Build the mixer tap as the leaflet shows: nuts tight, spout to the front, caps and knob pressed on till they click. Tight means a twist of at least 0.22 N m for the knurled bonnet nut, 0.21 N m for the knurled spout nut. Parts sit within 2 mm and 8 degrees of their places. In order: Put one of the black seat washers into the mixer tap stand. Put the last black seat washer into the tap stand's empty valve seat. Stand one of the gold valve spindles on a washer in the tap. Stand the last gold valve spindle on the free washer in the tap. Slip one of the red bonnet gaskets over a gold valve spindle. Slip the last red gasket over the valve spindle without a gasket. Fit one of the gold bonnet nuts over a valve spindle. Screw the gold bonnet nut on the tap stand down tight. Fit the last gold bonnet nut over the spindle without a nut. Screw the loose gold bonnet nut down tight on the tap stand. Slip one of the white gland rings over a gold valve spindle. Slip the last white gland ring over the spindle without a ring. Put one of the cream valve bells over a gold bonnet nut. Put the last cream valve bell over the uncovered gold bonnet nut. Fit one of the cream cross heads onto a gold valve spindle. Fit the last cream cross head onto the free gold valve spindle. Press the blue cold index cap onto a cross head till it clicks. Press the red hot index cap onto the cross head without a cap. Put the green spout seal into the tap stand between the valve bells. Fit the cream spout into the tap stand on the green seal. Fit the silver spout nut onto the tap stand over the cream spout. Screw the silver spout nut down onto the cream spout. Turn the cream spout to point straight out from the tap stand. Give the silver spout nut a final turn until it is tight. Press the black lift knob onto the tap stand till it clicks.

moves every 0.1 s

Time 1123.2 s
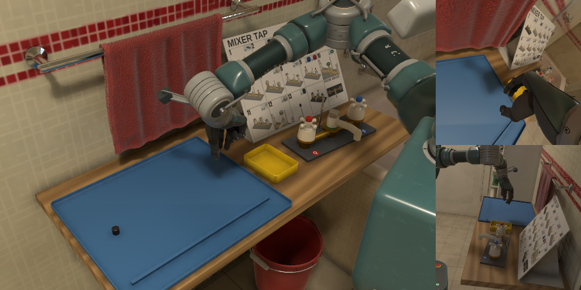C535 R500643449501600500533500594029t515525624i524568626m506569625r490541566l479539559e563569460

R470503480500489501500
R471503480500489500500
R471503480500489500500
R471503480500489501500
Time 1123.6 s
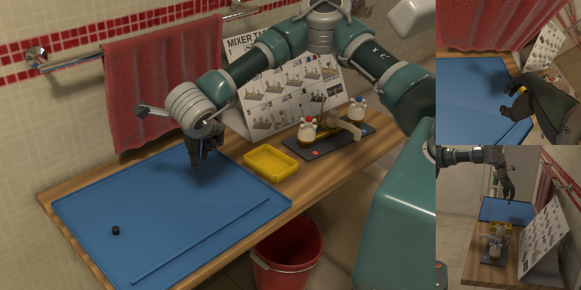C535 R488645441501600500518500598028t515525624i524568626m506568625r490541566l479539559e552570455

R471502479500489501500
R472502479500489500500e478500485
R471502479500488500500t500501500e478500485
R471503480500489500500e479502485
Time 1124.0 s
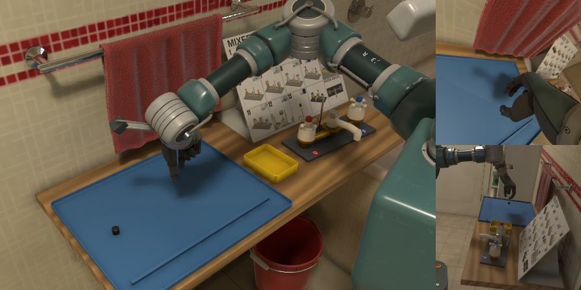C535 R477646434501600500504500600028t515525624i524568626m506568625r490541566l479539559e543570449

R471505480500489501500
R471508480500490501500
R469510479500491501500
R468514479500492500500
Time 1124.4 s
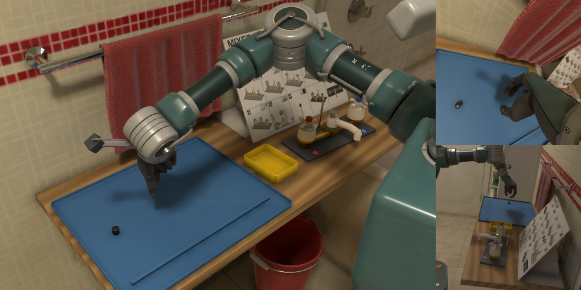C535 R463650425500600500488500599028t515526624i524568626m506568625r490541566l479539559e534573443

R467516479501493500500
R468517478500494501500
R469517477500494501500
R471517479500494501500
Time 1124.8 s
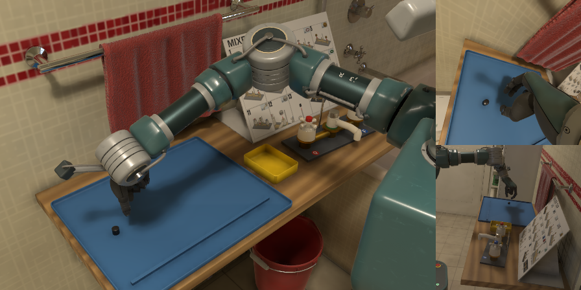C535 R450657417501600500479500598028t515526624i524568626m506568625r490541566l479539559e524579433

R478517484500495500500
R487516490
R495514495500499501500
R499511498
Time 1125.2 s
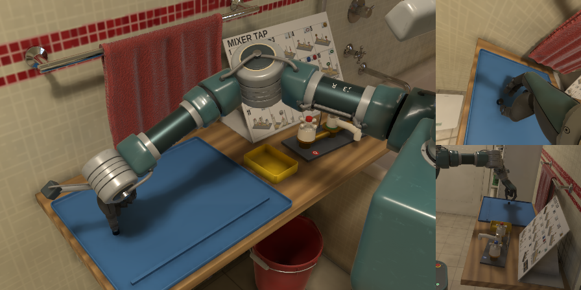C535 R445663413500600500476500597027t515526624i524568626m506568625r490541566l479539559e520585427

R500506499
hold
hold
R501499499
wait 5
R500501499
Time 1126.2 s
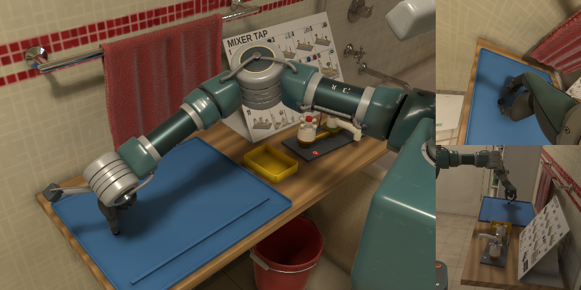C535 R445664413500600500476500597027t515526624i524568626m506568625r490541566l479539559e519586427

R500503499e499509500
R500506498e500513501
R500508498e500515501
R500509499
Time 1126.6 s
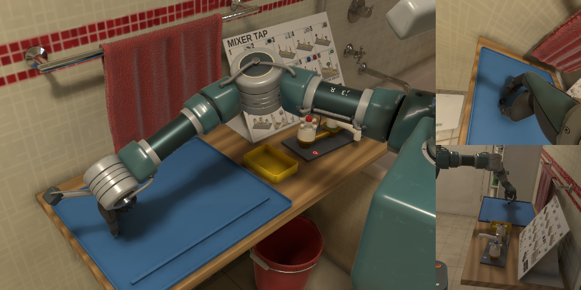C535 R445666413500600500476500597027t515526624i524568626m506568625r490541566l479539559e519589427

R501509499
R501507499
R500504499
R500502499
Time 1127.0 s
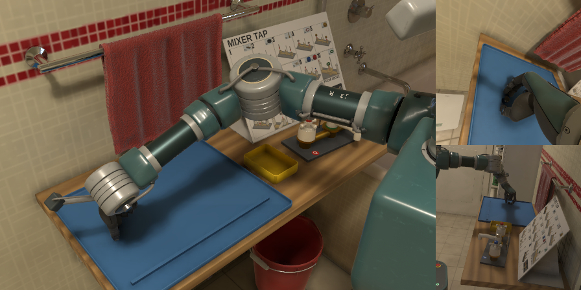C535 R445669413500600500476500597027t515526624i524568626m506568625r490541566l479539559e519592427

hold
R501500499
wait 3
R501499500
hold
hold
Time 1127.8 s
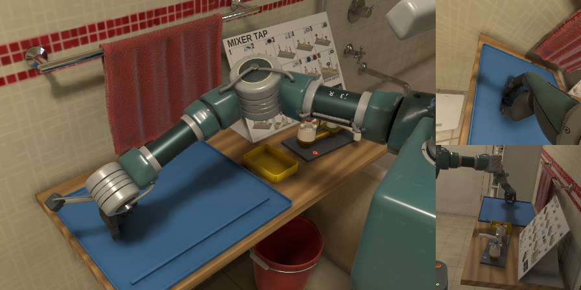C535 R445669413500600500476500597027t515526624i524568626m506568625r490541566l479539559e519592427

hold
Rt500504500i500494500m500495500
hold
Rt500504500i500494500m500495500
Rt500504500i500494499m500495500
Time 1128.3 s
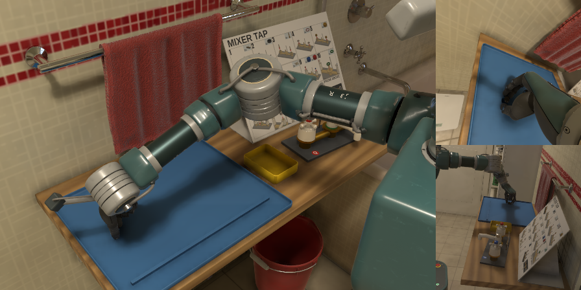C535 R445669413500600500476500597018t515530624i524562626m506563625r490541566l479539559e519592427

Ri500494500m500495500
Rt500504500i500494500m500495500
Rt500504500i500495500m500495500
Rt500499500i500499499m500495500
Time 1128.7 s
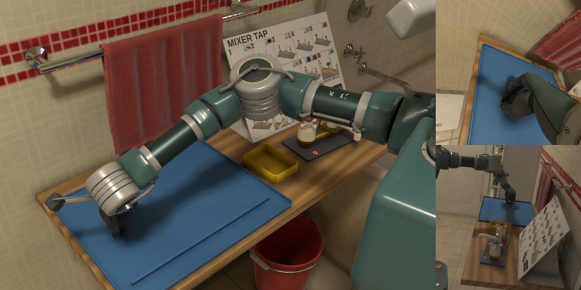C535 R445669413500600500476500597010t515532625i524556626m506558626r490541566l479539559e519592427

Rt500502499i500497499m500499499
Rt500508498i499496499m500498499r500500499l500500499
Rt501511497m500499498r500500497l501500497
Ri499496499m500497499
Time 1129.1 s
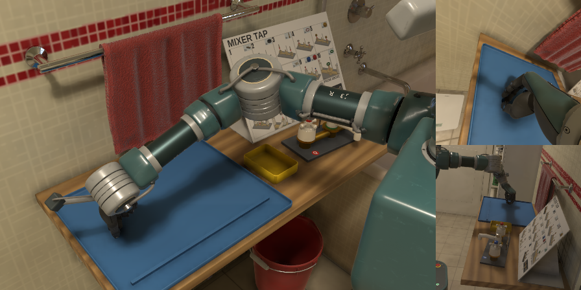C535 R445669413500600500476500597009t515533624i524556626m506558625r490541564l479539557e519592427

Ri499495498m500496498r500500497
Rt501508498r500500497l500500498
Rl500500498
Rr500500497l500500498
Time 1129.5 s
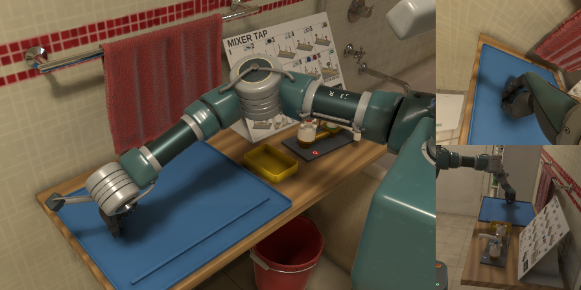C535 R445669413500600500476500597008t515533624i524555626m507558625r490540561l479539555e519592427

Rr500500497l500501498
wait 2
Rr499501498l500501498
Rt502509497m499495498
hold
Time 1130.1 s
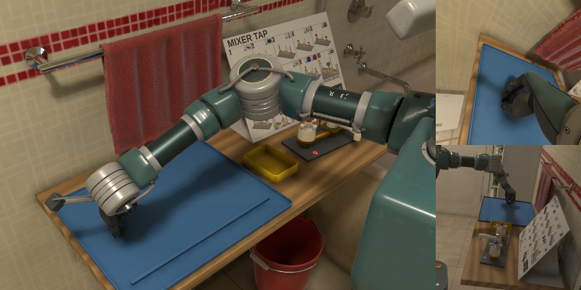C535 R445669413500600500476500597008t515533624i524555626m506557625r490541557l478541552e519592427

R500498499t502510497r500501499l500501499
R500494499i499495498
R501488500
R502481500i498494498r500501499
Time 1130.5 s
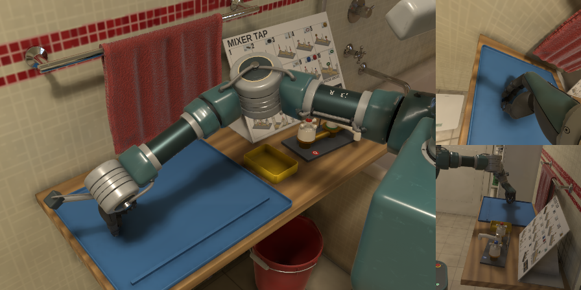C535 R445667413500600500476500597008t516533624i524555625m506557625r490542556l478542551e520590427

R507476504
R516475511500501500500t501511497
R525476520500503500500
R530479524500503500500m500495498
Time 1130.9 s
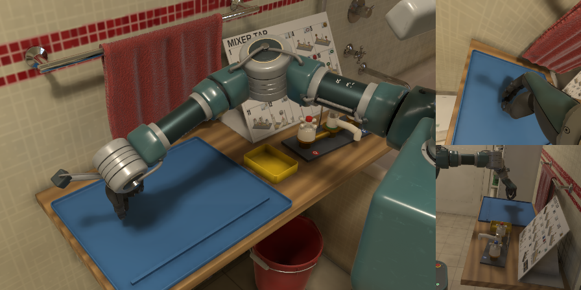C535 R450658418500600500478500597008t516533624i524556626m506557625r490543556l478542551e524583434

R533481526500503499500i499493498
R534481525500503499500t501511497
R534481525500504499500
R534481525500504500500
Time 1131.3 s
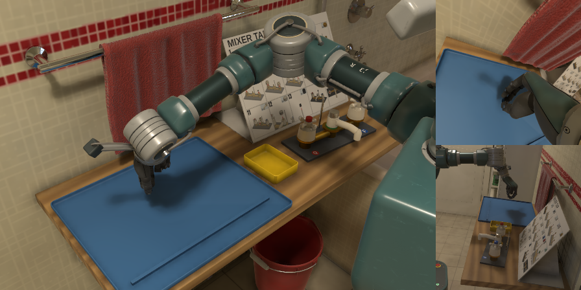C535 R464650429500600500482500598008t515533624i524555626m506557625r490543556l478542551e536577446

R534481526500504500500
R534482526501504499500
R534485526501503499500
R534489527500503499500
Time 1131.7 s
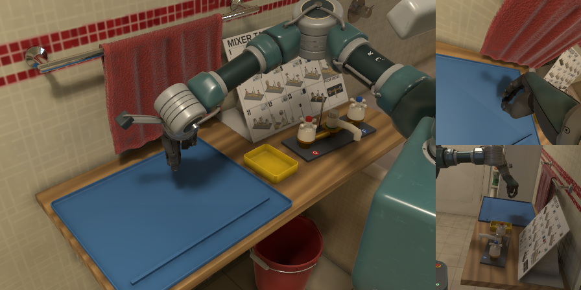C535 R478643440500600500487500599007t515534624i524555626m506557625r490543556l478542551e550572454

R536491528500504500500
R537492527500504500500
R538493526500504500500
R538495526500504499500
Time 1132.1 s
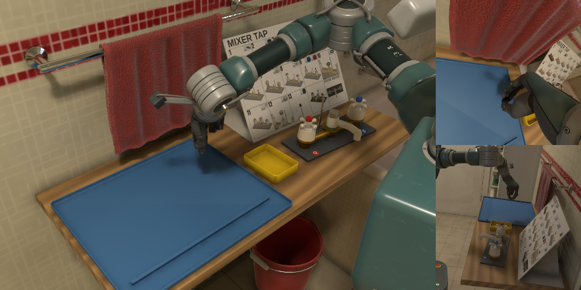C535 R493640451499600500492500600007t515534624i524555626m506557625r490543556l478542551e567571462

R538495526500503499500
R538496526500503499500
R537496526501504500500
R537496527501504500500e544503504
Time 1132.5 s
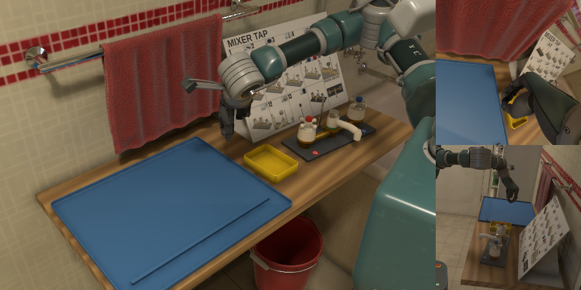C535 R508638463500600500497500600007t515534624i524555626m506557625r490543556l478542551e585572465

R537495528500504500500
R539494528500504500500
R539495527500504499500
R539495527501503499500
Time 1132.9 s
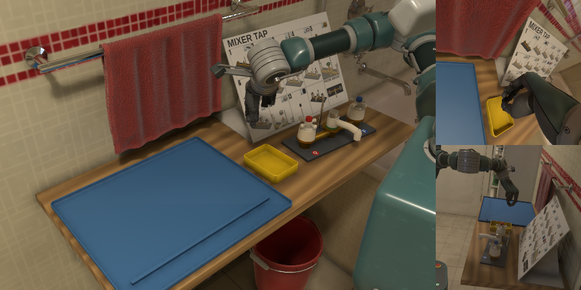C535 R524637474500600500503500600007t515534624i524555626m506557625r490543556l478542551e604575465

R538495527501503500500
R539495526500504500500
R538495526500504500500
R537495527500504500500
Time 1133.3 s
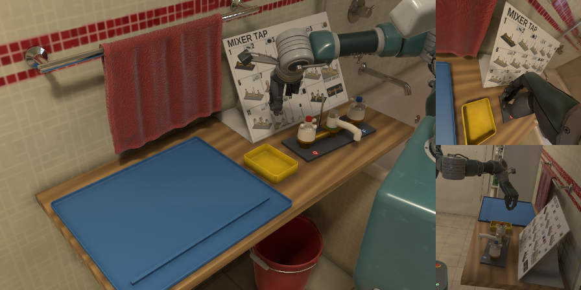C535 R539635486500600500507500600007t515534624i524555626m506557625r490543556l478542551e621581462

R535495528501504500500
R535496529501504499500
R535497529500503499500
R535499530500503500500
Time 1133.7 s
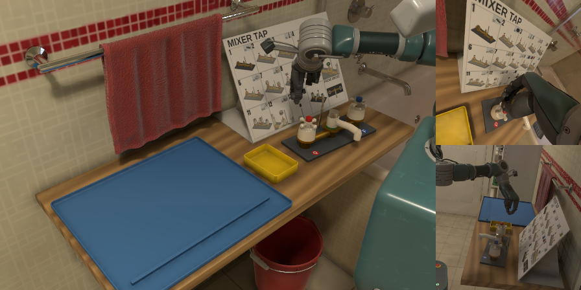C535 R554634498501600500512500599007t515534624i524555626m506557625r490543556l478542551e633587457

R535500530501503500500
R535502529501503500500
R534502529501503500500
R532502528500503500500
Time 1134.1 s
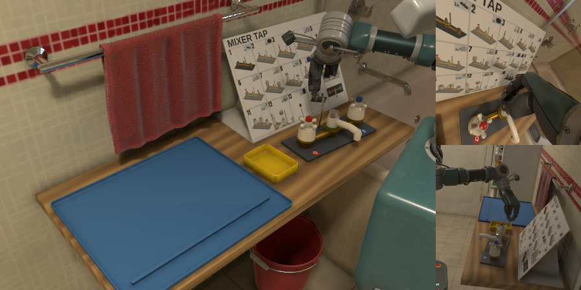C535 R568634511500600500516500599007t515534624i524555626m506557625r490543556l478542551e640591452

R527506523500502500500e509509493
R517512514501502500500e506509494
R508516505501501500500
R501513500
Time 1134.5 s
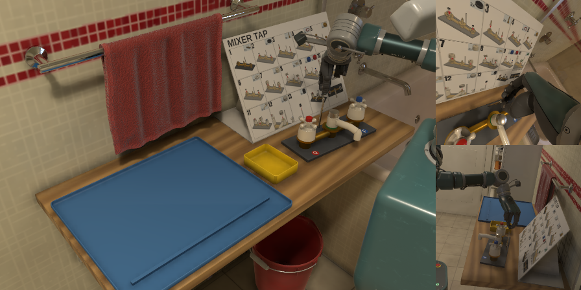C535 R576639518500600500519500598007t515534624i524555626m506557625r490543556l478542551e643594450

R500509498
hold
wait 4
R500499498
hold
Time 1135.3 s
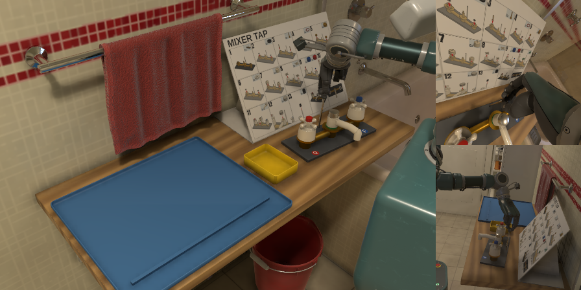C535 R576641517500600500519500598007t515534624i524555626m506557625r490543556l478542551e643594450

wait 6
R500499499
R500499500
R501500500
R501502500
R501502499
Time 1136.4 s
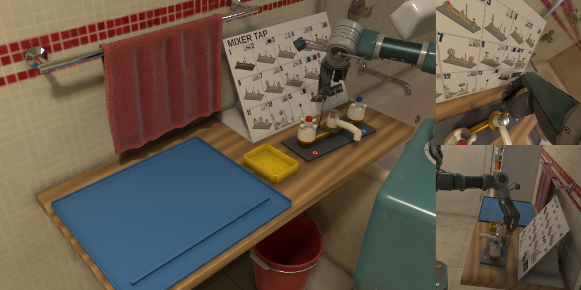C535 R576642518500600500519500598007t515534624i524555626m506557625r490543556l478542551e643594450

R500502499
R500501498
hold
Rt500511497i498493497
